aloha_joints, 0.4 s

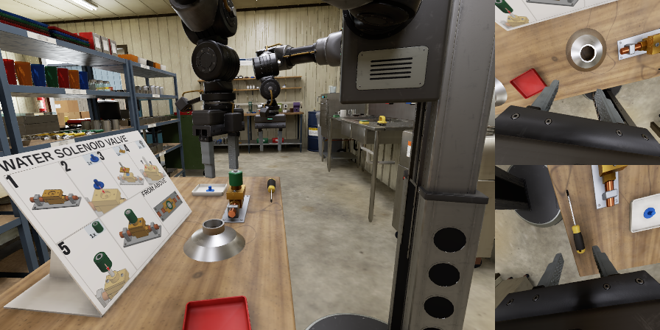R joints 91 26 -106 134 -78 -10 94, 366 -178 171, 0 0 -100, 97 23 0, 55. L joints 106 40 -120 140 -68 -6 170, 362 269 205, 0 0 -100, -26 -96 0, 68. Torso joints 804. Camera 137 759 336, 32 -92 -23, -95 -32 -3
[1.858, 0.704, -2.102, 2.442, -1.181, -0.113, 2.961, 0.62, 1.593, 0.448, -1.848, 2.337, -1.364, -0.168, 1.637, 0.50, 0.804]

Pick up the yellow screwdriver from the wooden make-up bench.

[1.853, 0.703, -2.103, 2.439, -1.180, -0.116, 2.958, 0.62, 1.576, 0.427, -1.964, 2.282, -1.267, -0.246, 1.585, 0.50, 0.805]
